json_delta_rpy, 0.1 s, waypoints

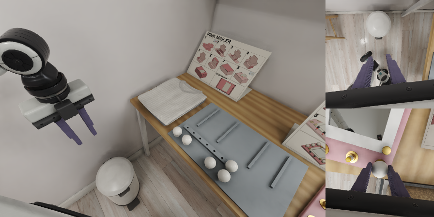R 213 -763 63, 0 0 -100, 79 -61 0, 42. L 319 303 224, 0 0 -100, 86 -51 0, 36. Base. Camera 148 19 588, 67 16 -73, 23 -97 0

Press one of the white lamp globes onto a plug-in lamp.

{"right": {"position": {"x": -0.1, "y": 0.2, "z": -3.2}, "rotation": {"roll": 0.0, "pitch": -0.1, "yaw": -0.5}, "grip": 0.25}, "left": {"position": {"x": 0.0, "y": 0.1, "z": -0.1}, "rotation": {"roll": 0.0, "pitch": -0.1, "yaw": -0.7}}}
